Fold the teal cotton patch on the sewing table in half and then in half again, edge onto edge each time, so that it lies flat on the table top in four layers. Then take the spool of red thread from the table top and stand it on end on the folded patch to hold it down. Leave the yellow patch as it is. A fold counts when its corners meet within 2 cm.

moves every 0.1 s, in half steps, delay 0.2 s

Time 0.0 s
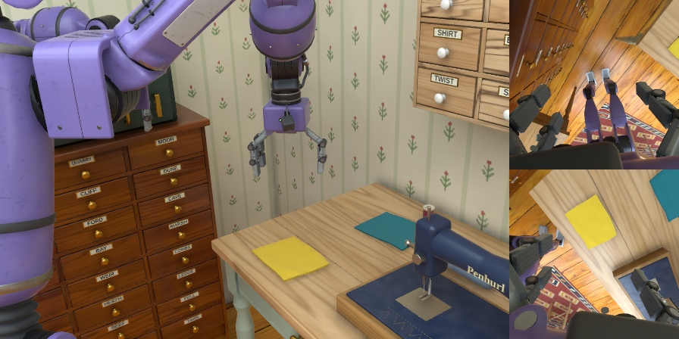C523 R511618516500600500597500477128e504496458 L407601558500600500597500477128e325540578

hold
E508498
E528493
E557485
E588476
E616468
E638462
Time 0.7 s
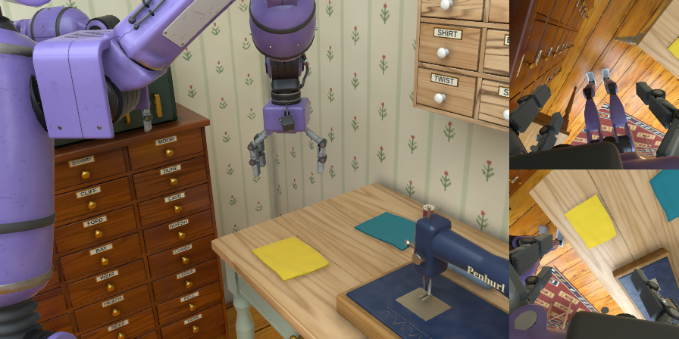C523 R511618516500600500597500477128e504496458 L407601558500600500597500477128e325540578

E652459
E657458
E652459
E637463
E614469
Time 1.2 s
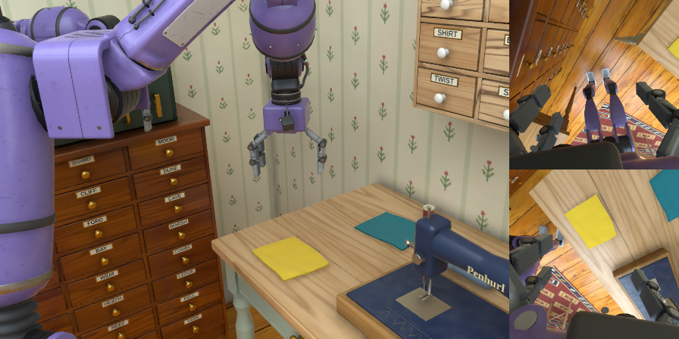C523 R511618516500600500597500477128e504496458 L407601558500600500597500477128e325540578

E584477
E551486
hold
hold
hold
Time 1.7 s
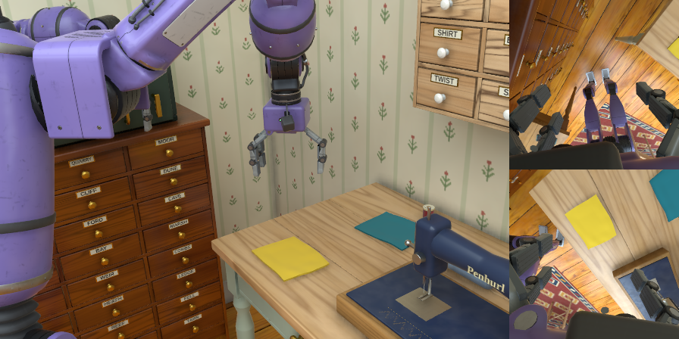C523 R511618516500600500597500477128e504496458 L407601558500600500597500477128e325540578

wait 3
E499501
E488502
E466505
E436508
E406512
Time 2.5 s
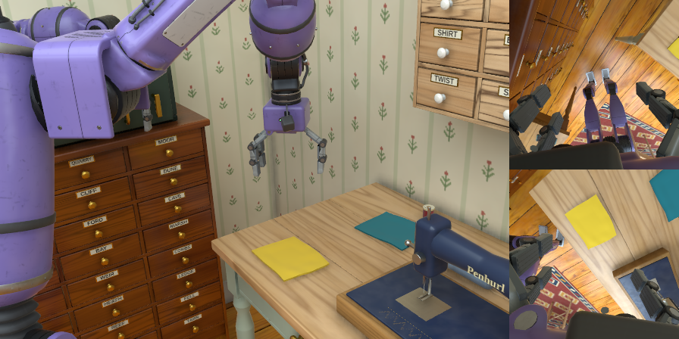C523 R511618516500600500597500477128e504496458 L407601558500600500597500477128e325540578

E379515
E359518
E346519
E341520
E345520
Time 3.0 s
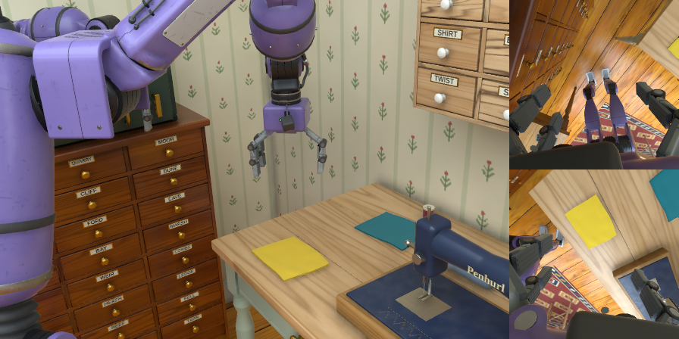C523 R511618516500600500597500477128e504496458 L407601558500600500597500477128e325540578

E357518
E377516
E404512
E435508
hold
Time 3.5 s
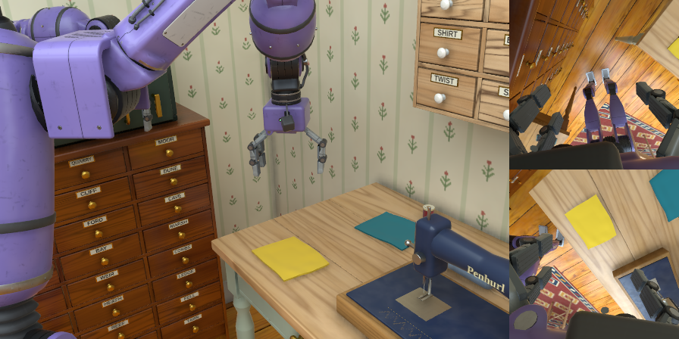C523 R511618516500600500597500477128e504496458 L407601558500600500597500477128e325540578

hold
hold
hold
hold
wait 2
R517488505500506500460 L511472500
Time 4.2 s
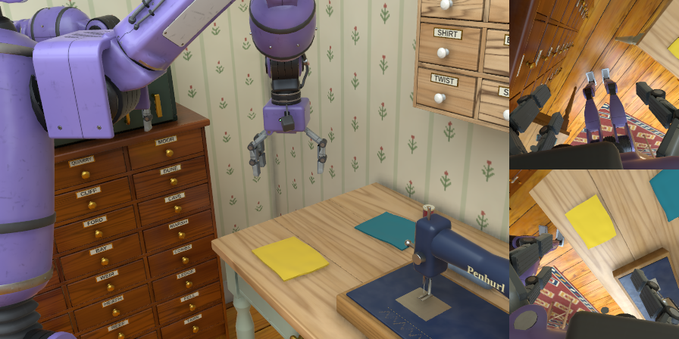C523 R511618516500600500597500477128e504496458 L407601558500600500597500477128e325540578

R536476508500514500460 L521442502
R547468511500520500460 L532422502
R554468512500522500500 L540416504
R557464513500522500500 L558424511
R557464513500524500460 L577442519
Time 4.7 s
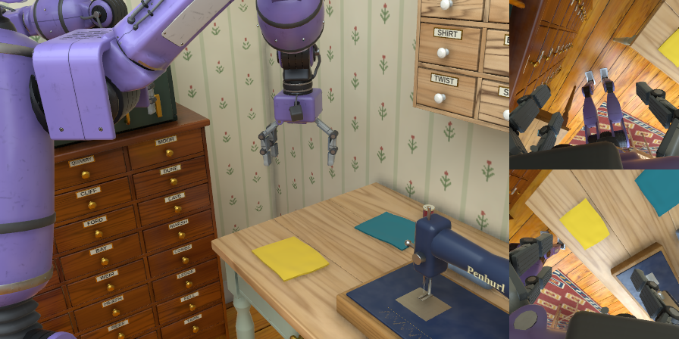C523 R521612518500600500593500464119e503496457 L414585558500600500597500477128e332532578

R558464516500524500460 L592466523
R558464516498522499464 L601486527e593486491
R557464513499522497500 L605498529
R556464512501524498500 L604500531
R555462514500524500500 L604500531
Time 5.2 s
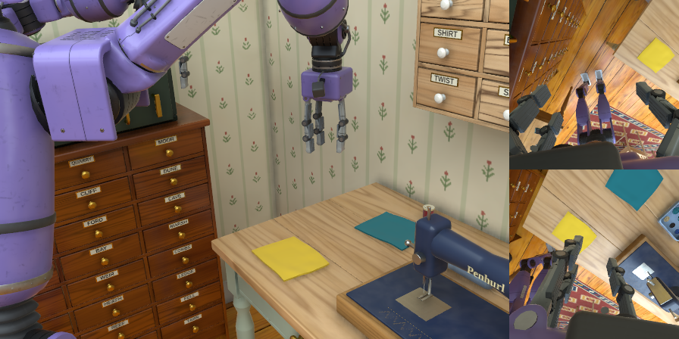C523 R537602522500600500583500444046e505498457 L439576565499600499597501477128e356527575

R557464515500522500500e510514513 L605500529
R557464513501522498500 L607500529
R556466512501524498500 L604500531
R549468512500520500500 L592500528
R541474511500516500500 L575502523
